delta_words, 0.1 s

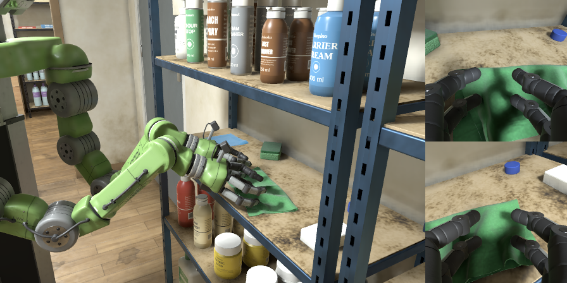R 110 411 777, 91 41 5, 1 9 -100, 36, tips 18 -26 146, 18 26 147, -18 26 146, -18 -27 147. L 86 408 917, 91 41 3, 8 -9 -99, 36, tips 18 26 147, 18 -26 147, -18 -26 146, -18 26 147. Camera 452, 0 34 94, 100 0 0

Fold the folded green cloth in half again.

R down 8 near 1 tipaway 1 close 1t500500500i500500500m500500500r500500500 L left 3 down 8 away 3 tipnear 1 close 1t500500500i500501500m500500500r500500500
